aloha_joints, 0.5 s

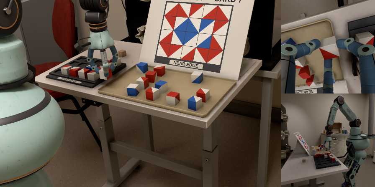R joints -5 37 120 -4 15 -36, 394 39 795, 1 0 -100, 71 71 0, 35, tips 0 -25 147, 22 13 147, -22 13 147. Torso joints 281. Base. Camera -538 -780 1312, 72 52 -45, 55 -83 -9
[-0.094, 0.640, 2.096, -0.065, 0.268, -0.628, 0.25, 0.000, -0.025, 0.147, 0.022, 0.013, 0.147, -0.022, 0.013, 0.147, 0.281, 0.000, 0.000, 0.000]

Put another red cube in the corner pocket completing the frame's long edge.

[-0.369, 0.652, 1.954, -0.122, 0.414, -0.326, 0.14, 0.000, -0.021, 0.146, 0.017, 0.010, 0.145, -0.017, 0.010, 0.145, 0.281, 0.000, 0.000, 0.000]
